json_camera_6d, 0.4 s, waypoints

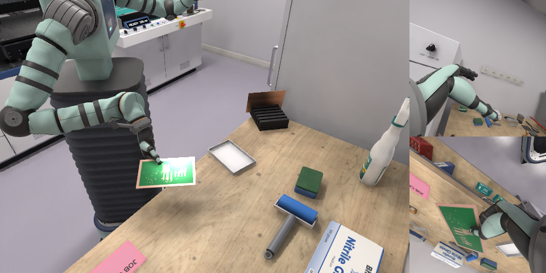R -132 77 768, 62 56 -55, -2 71 70, 0, tips 13 33 104, 17 42 105, 5 42 105. L 80 -581 966, -21 75 -63, -87 15 47, 81, tips 13 10 103, 18 -89 104, 3 -89 105. Camera 635, 0 -79 -62
{"right": {"position": [-0.132, 0.077, 0.768], "rotation": [-0.786, 0.425, -0.450, -0.017, 0.711, 0.703], "gripper": 0.000, "thumb": [0.013, 0.033, 0.104], "index": [0.017, 0.042, 0.105], "middle": [0.005, 0.042, 0.105]}, "left": {"position": [0.080, -0.581, 0.966], "rotation": [-0.448, -0.645, -0.619, -0.869, 0.151, 0.471], "gripper": 0.081, "thumb": [0.013, 0.010, 0.103], "index": [0.018, -0.089, 0.104], "middle": [0.003, -0.089, 0.105]}}

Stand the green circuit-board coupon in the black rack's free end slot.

{"right": {"position": [-0.012, -0.011, 0.823], "rotation": [-0.777, 0.570, -0.267, -0.097, 0.311, 0.945], "gripper": 0.000, "thumb": [0.016, 0.055, 0.093], "index": [0.016, 0.026, 0.098], "middle": [0.004, 0.035, 0.101]}, "left": {"position": [0.081, -0.581, 0.967], "rotation": [-0.448, -0.645, -0.619, -0.869, 0.150, 0.471], "gripper": 0.081, "thumb": [0.013, 0.010, 0.103], "index": [0.018, -0.089, 0.104], "middle": [0.003, -0.089, 0.105]}}
